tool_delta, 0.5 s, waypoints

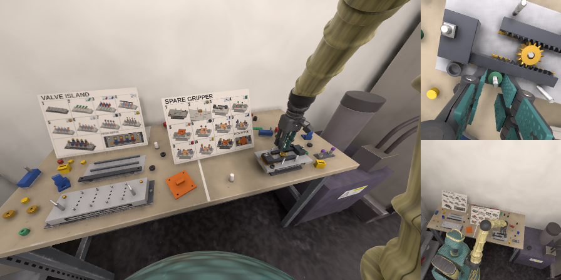R 342 430 510, 0 100 0, -97 0 -25, 24. Base. Camera 502, 0 63 78, 100 0 0

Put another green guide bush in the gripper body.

R503479451500500500506 B500500500
